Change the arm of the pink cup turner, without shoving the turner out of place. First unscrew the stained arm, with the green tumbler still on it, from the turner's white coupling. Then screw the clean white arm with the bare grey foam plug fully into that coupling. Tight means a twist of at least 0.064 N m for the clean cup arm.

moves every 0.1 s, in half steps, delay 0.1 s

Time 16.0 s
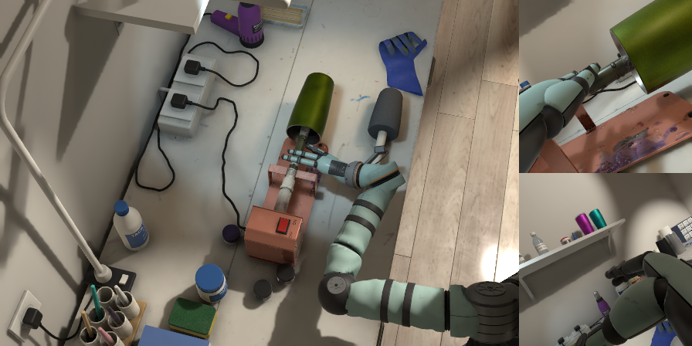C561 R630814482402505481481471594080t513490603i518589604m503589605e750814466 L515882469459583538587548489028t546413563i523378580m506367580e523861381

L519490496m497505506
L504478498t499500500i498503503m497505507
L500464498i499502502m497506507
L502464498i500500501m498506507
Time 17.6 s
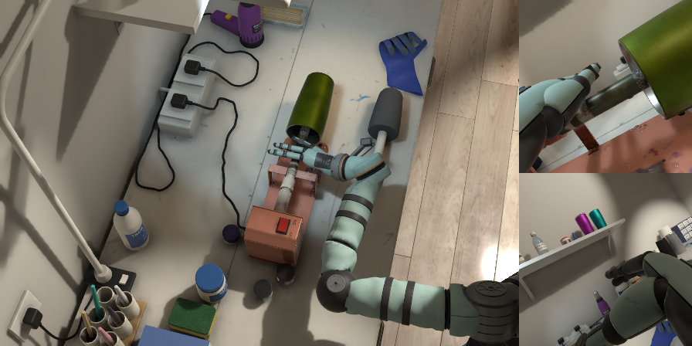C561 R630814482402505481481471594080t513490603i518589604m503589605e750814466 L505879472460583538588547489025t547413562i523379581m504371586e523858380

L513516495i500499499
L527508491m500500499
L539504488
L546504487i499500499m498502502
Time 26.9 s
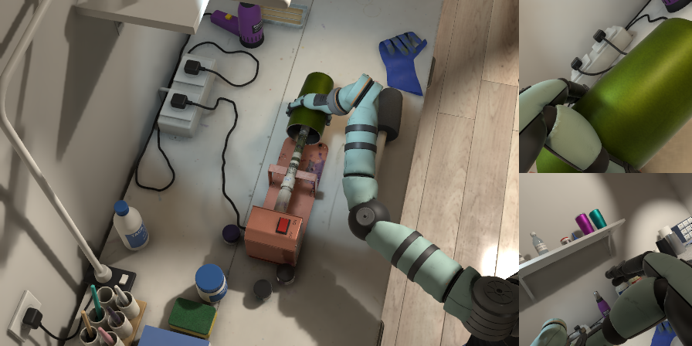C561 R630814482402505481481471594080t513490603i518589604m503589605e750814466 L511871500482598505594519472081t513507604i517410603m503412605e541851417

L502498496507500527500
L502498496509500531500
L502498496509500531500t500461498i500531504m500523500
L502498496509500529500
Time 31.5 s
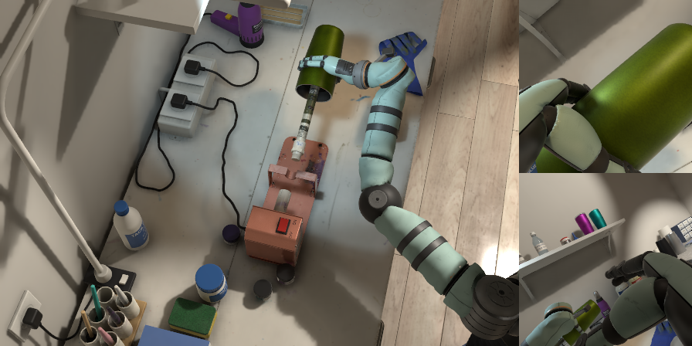C561 R630814482402505481481471594080t513490603i518589604m503589605e750814466 L518846514454582534584553485081t513507604i518411603m503412606e546843423

L514510522498526502500e494496495
L516510524496528502500
L516510524496530502500
L517512526496530502500
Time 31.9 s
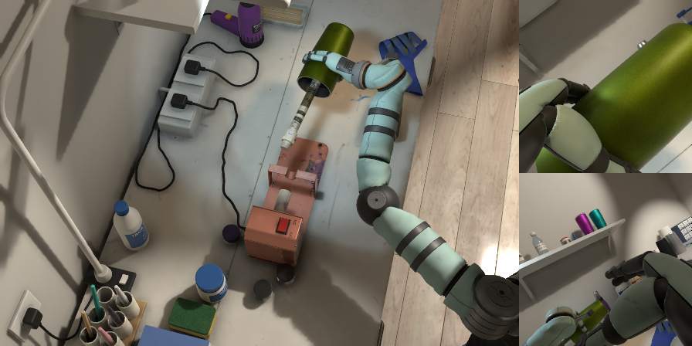C561 R630814482402505481481471594080t513490603i518589604m503589605e750814466 L520849520460583539578553468081t513507604i518411603m503412606e545843422

L515512528496530502500t500465499
L515512528498530502500
L515510526498530502500
L515510526496530502500
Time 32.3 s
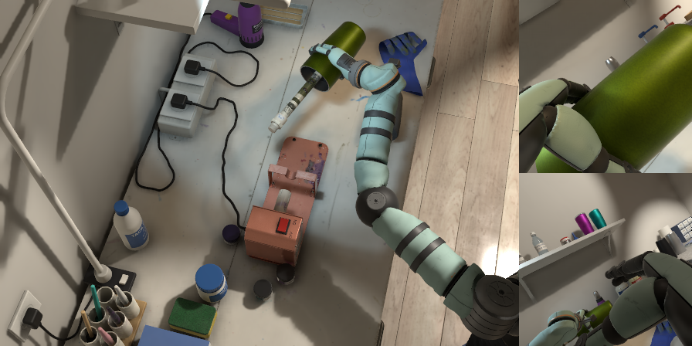C561 R630814482402505481481471594080t513490603i518589604m503589605e750814466 L524853527468584544568553449081t513507604i518411603m503412606e545843421

L517512526496530500500
L517512526496530500500
L515512526496530502500
L515516526496530502500
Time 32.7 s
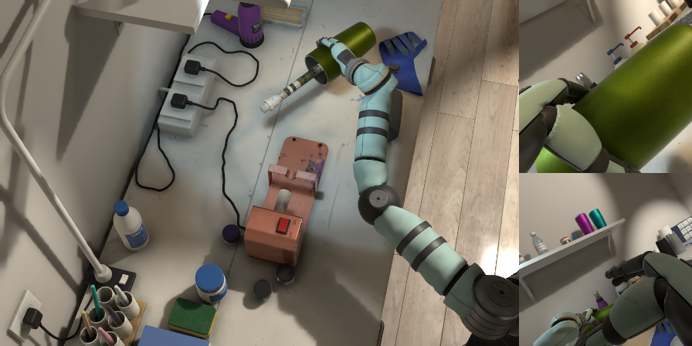C561 R630814482402505481481471594080t513490603i518589604m503589605e750814466 L528857533477585547554551433081t513507604i518411603m503412606e546844422

L515524526494528501500
L512544517488520503500
L509562509483512504500
L504554502486506503500
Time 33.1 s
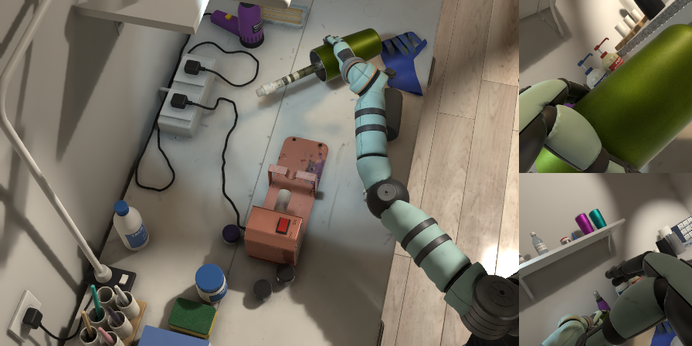C561 R630814482402505481481471594080t513490603i518589604m503589605e750814466 L530867539483589543540546421081t513507604i518411603m503412606e551845426

L502532496492502501500
L503510492498500502500
hold
hold
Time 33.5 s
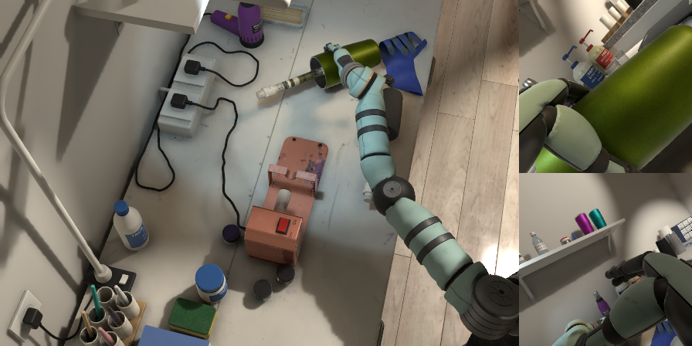C561 R630814482402505481481471594080t513490603i518589604m503589605e750814466 L530874540482591538538542417081t513507604i518411603m503412606e555848429

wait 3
L503494492t499465499i499534503m501525500
L503492490
hold
L503494492500500498500
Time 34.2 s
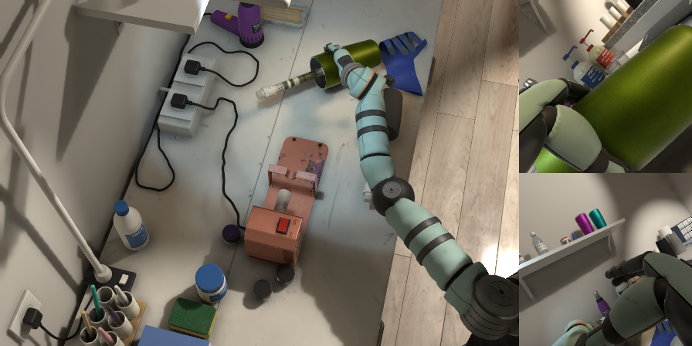C561 R630814482402505481481471594080t513490603i518589604m503589605e750814466 L530874539482591538538542418081t512507604i518411603m503412606e554848429

hold
hold
L503504494
L502514496
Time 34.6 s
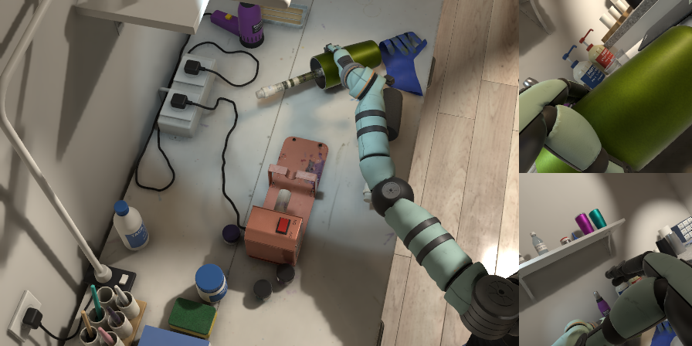C561 R630814482402505481481471594080t513490603i518589604m503589605e750814466 L531874539482591538538542417081t511507604i519411603m504412606e554848429

L502518496500498500500
L503516494
L503512494
L503506494t502466499i498535502m501526499
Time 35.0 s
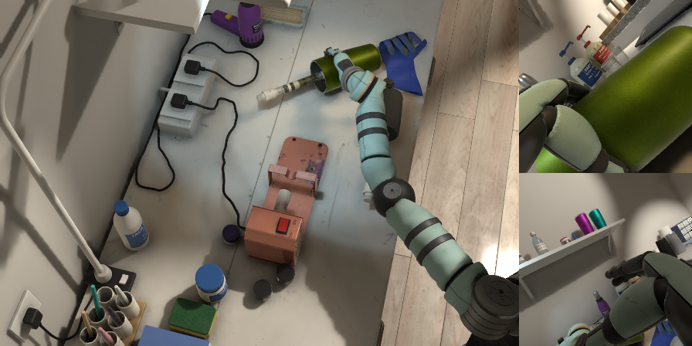C561 R630814482402505481481471594080t513490603i518589604m503589605e750814466 L531879539482591537539542418081t511507604i519411603m504412606e555850429

hold
hold
hold
L503498494t500475502i498524504m500518501
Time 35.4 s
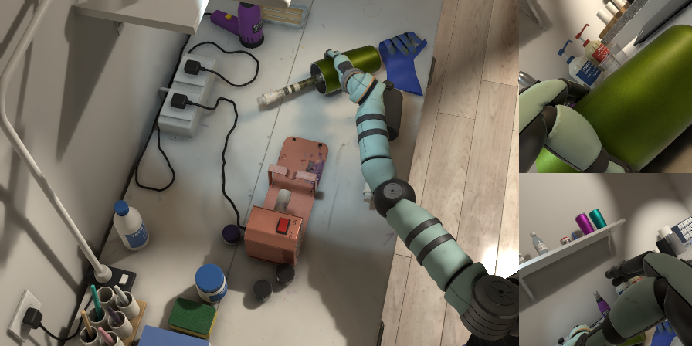C561 R630814482402505481481471594080t513490603i518589604m503589605e750814466 L531880540482591537539542418081t512507604i518411603m504412606e555851429

Lt500493501i499507502m500505501
Lt500501500i500499500m500499500
Lt500501500i500500499m500499499
L501496494t500501500i500500499m500499499
Lt500501500i500500499m500498498
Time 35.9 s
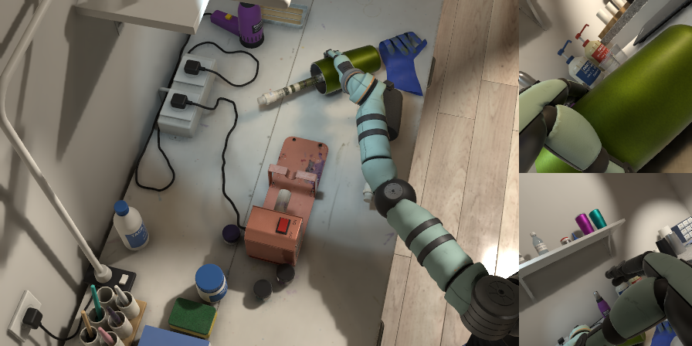C561 R630814482402505481481471594080t513490603i518589604m503589605e750814466 L531880540482591538539542418081t512510603i518407602m503409605e556851429

Lt501504499i500493496m500494496
Lt501512494i500485491m500489493
Lt500511493i499488493
Lt500506496i499495497m500496498
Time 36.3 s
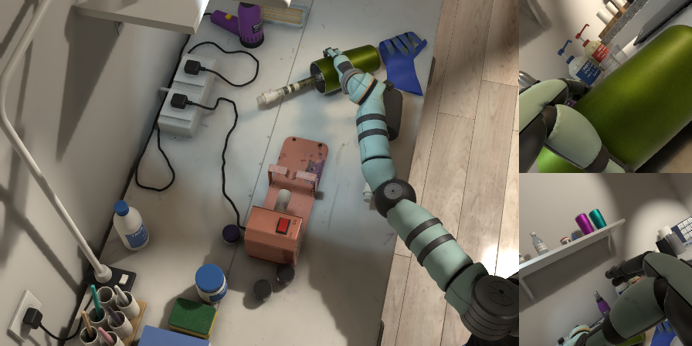C561 R630814482402505481481471594080t513490603i518589604m503589605e750814466 L531880540482591538539542418081t513516601i519401598m503403601e555851429

Li500501501
Li500503503
Li500504503
hold
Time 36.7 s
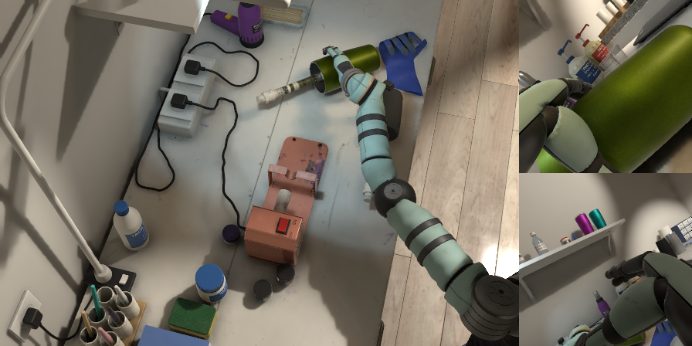C561 R630814482402505481481471594080t513490603i518589604m503589605e750814466 L531880540482591538539542418081t513522597i518396595m503399599e555851429

Lt500499500
hold
L503494492
L505482488
L508466483e481484490
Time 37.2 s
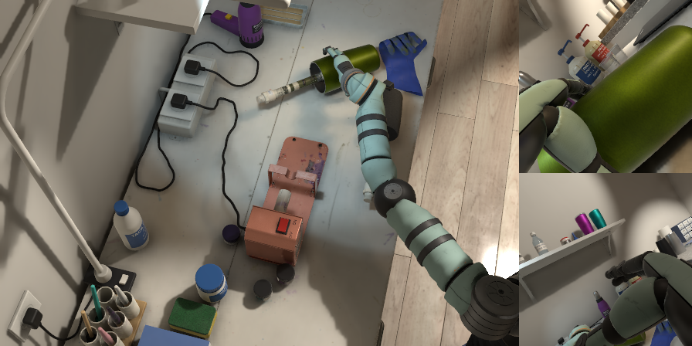C561 R630814482402505481481471594080t513490603i518589604m503589605e750814466 L531880539482591538539542418081t513521597i518399597m503399599e555851429

L513440471
L520422460500496500500
L531426449498486500500
L540444444498478498500
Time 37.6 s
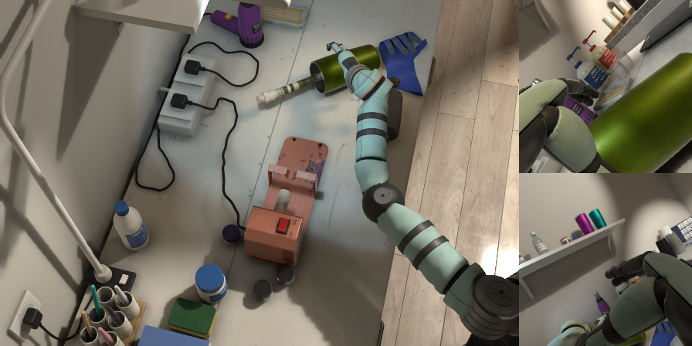C561 R630814482402505481481471594080t513490603i518589604m503589605e750814466 L534869534481591538540542418081t513521597i518399597m503399599e547846424

L544468448498472498500
L543486452496468498500
L543492454496466500500e513494511
L545494454496466500500e516494516
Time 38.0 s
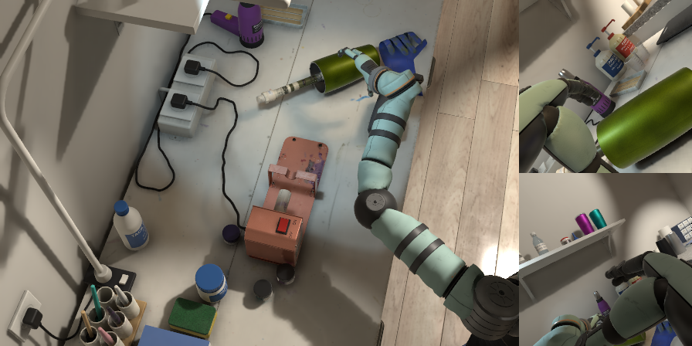C561 R630814482402505481481471594080t513490603i518589604m503589605e750814466 L542862523475591532555541427081t513521597i518399597m503399599e544844421

L545494452496466500500e522498520
L543496452496464500500
L543494454496464498500
L543496454496466498500
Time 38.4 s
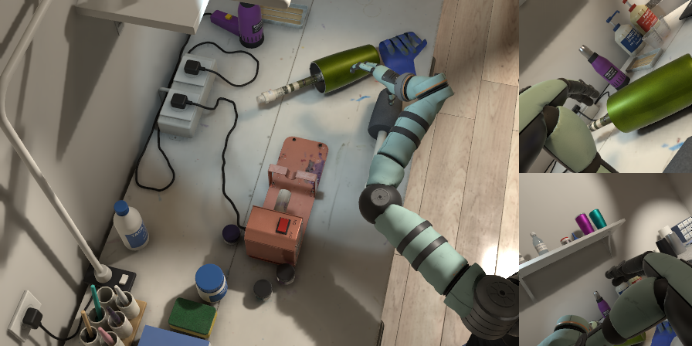C561 R630814482402505481481471594080t513490603i518589604m503589605e750814466 L551861513468592524572539443081t513521597i518399597m503399599e547843423

L545494454496466500500e533498528
L545498454496466500500e532474523
L541506458494468497500e530444517
L532516461494470495500e529432511
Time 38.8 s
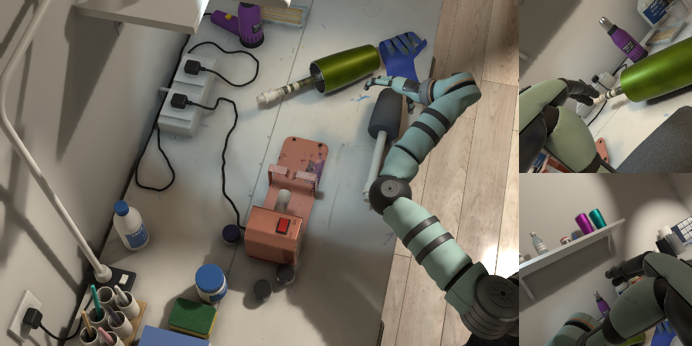C561 R630814482402505481481471594080t513490603i518589604m503589605e750814466 L560862503465593514585538463081t513521597i518400597m503399599e552841427

L515522475497480494500e518458504
L499522490e506492503
L496512496e502506502
L498502496498500498500e500510502
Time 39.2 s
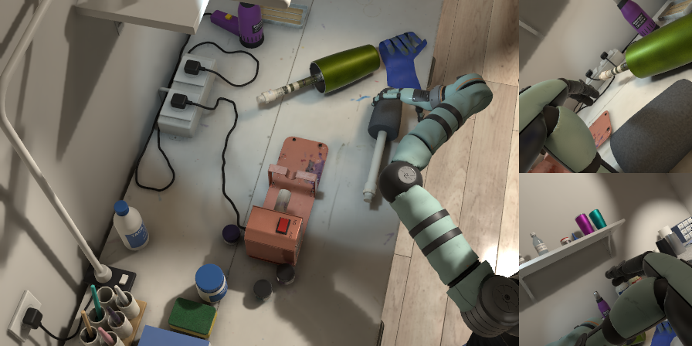C561 R630814482402505481481471594080t513490603i518589604m503589605e750814466 L564867498466594507590535474081t513521597i518400597m503399599e556831428

Le502506502
hold
hold
hold
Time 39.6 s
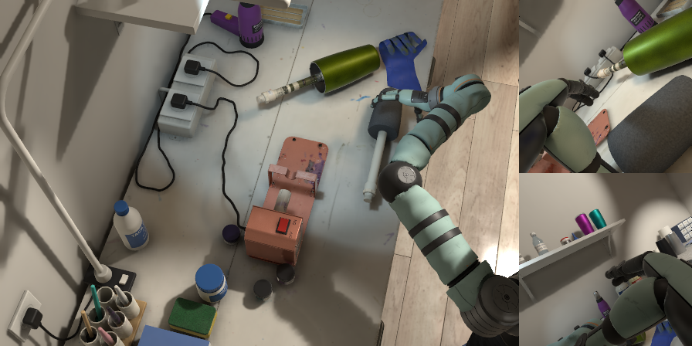C561 R630814482402505481481471594080t513490603i518589604m503589605e750814466 L564867498467594506591534474081t513521597i518400597m503399599e556831428

hold
L498498500
hold
hold
L498498498i500501501m500501501
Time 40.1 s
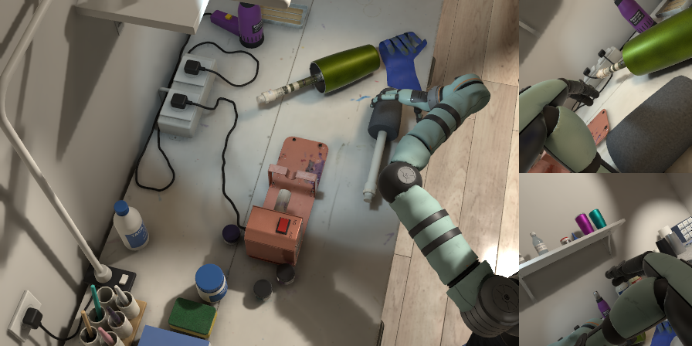C561 R630814482402505481481471594080t513490603i518589604m503589605e750814466 L564867498467594506591534474081t513521597i518400597m503399599e556831428

L494510497t500495503i500506504m500506503e500508502
L490524497t500490506i500509506m500506503e498506500
L484542498i500507504m500506503e496510500
L480554500i500506503m500505503e494524501
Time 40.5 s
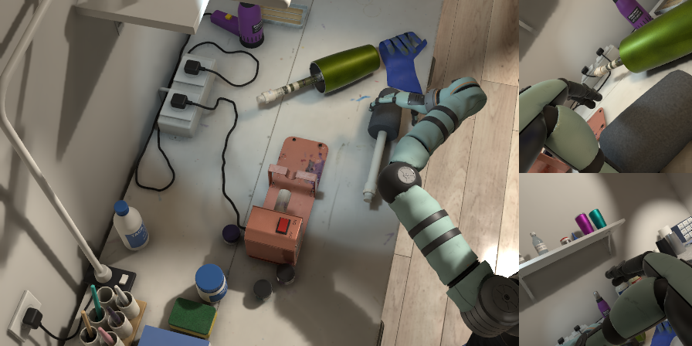C561 R630814482402505481481471594080t513490603i518589604m503589605e750814466 L562872499467594506591534474081t513515601i518405602m503405602e555831428

L482550500m500504503
L486536501m500503502
L490520497
L496508496
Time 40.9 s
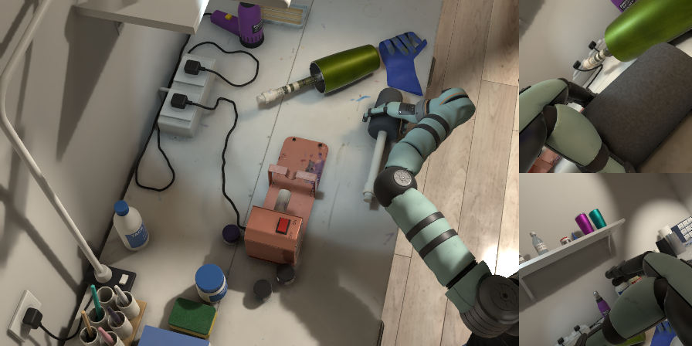C561 R630814482402505481481471594080t513490603i518589604m503589605e750814466 L558882499467594506591534474081t513511603i518411604m503409605e554836428

L498502496
hold
L500498498
hold
Lt500498501i500501500m500503500
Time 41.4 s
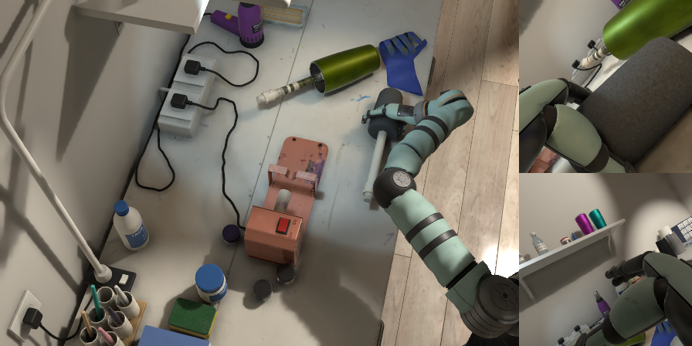C561 R630814482402505481481471594080t513490603i518589604m503589605e750814466 L558883499467594506591534474081t513511603i518411604m503410605e553837428

Lt500496501m500506500
Lt500496501m500505500
Lt500499500i500499500m500505500
Lm500505500
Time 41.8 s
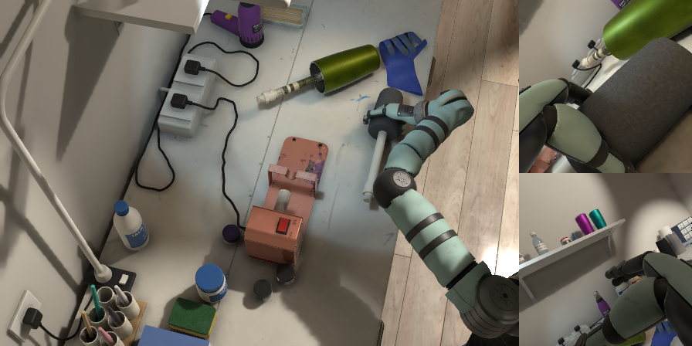C561 R630814482402505481481471594080t513490603i518589604m503589605e750814466 L558883499467594506591534474081t512511603i518412605m504415605e554837428

Lm500505500
Lm500505500
Lm500501500
Lt501481504i500511503m500505500
Lt501462504i499523504m500512500
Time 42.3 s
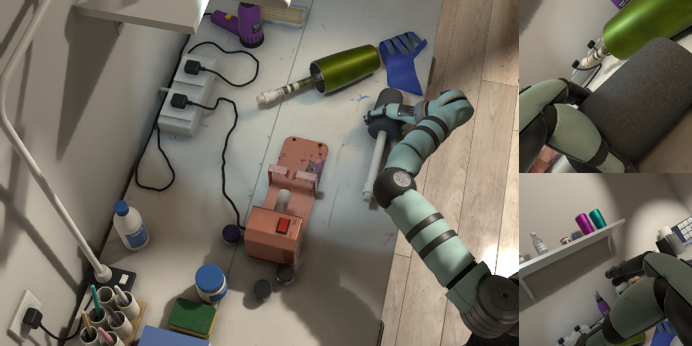C561 R630814482402505481481471594080t513490603i518589604m503589605e750814466 L558883499467594506591534474081t512511603i518411604m504419605e554837428

L498494496t502449498i499533503m500518499
L498488496502500500500i499532502m500518498
L498476498
L498462498504500500500
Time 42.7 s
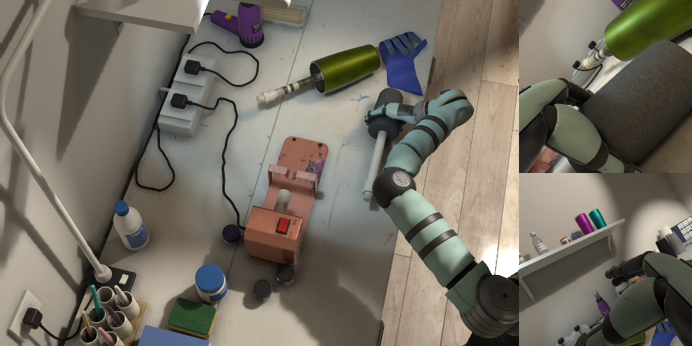C561 R630814482402505481481471594080t513490603i518589604m503589605e750814466 L558882499467594507590534474071t513503605i518416606m503423606e553837428

L496454498506500501500
L496452498506500501500
L498460498504500500500
L498470498
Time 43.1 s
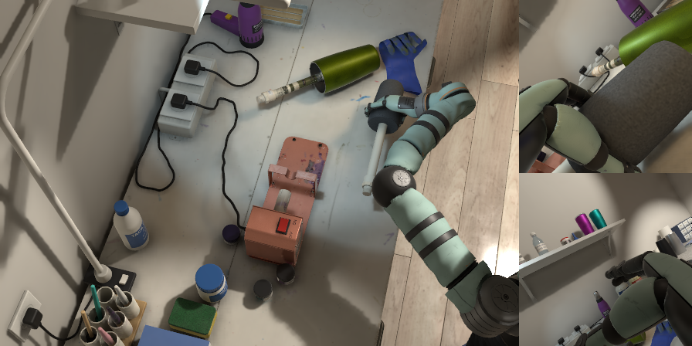C561 R630814482402505481481471594080t513490603i518589604m503589605e750814466 L557873500466594510590535476071t512503605i518416606m503423606e553832426

L498484496502500500500
hold
hold
L488484499504498500500
